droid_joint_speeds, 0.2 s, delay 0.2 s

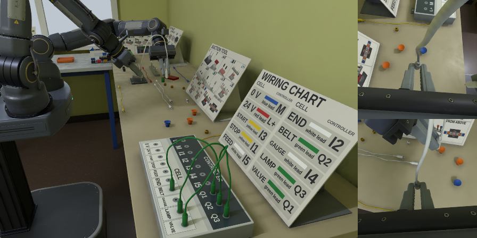R joints -68 32 -55 124 69 6 -65, 477 -66 982, 61 19 -77, 29 -96 0, 11. L joints 12 73 69 64 -52 64 -46, 593 -75 978, 2 -65 -76, -100 -3 0, 11. Torso joints 506. Base. Camera 365 -1152 1267, 23 88 -42, 97 -26 0

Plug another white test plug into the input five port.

[0.00, 0.01, 0.01, 0.00, 0.00, -0.01, 0.00, 1.00, 0.01, 0.00, 0.00, 0.01, 0.00, 0.00, 0.00, 1.00, 0.000, -0.005, -0.208, 0.00]
